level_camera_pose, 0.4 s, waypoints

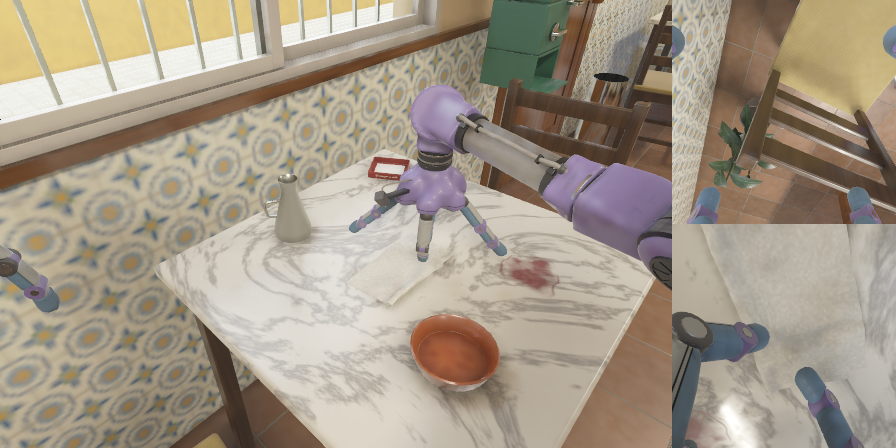R 163 530 665, 0 100 0, 29 0 96, 39, tips 0 -31 178, 146 0 158, 0 28 178, -142 0 161. L -441 329 301, -8 100 0, 94 7 35, 195, tips 0 110 179, 110 0 179, 0 -110 179, -110 0 179. Camera 1326, -2 58 81, 100 3 0
R541633416500600500529500596039t500500500i500500500m500500500r500500500 L390582325492600500594507535195t500500500i500500500m500500500r500500500

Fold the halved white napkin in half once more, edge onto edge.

R542632419500600500513500599024t500503500m500496499r496500496
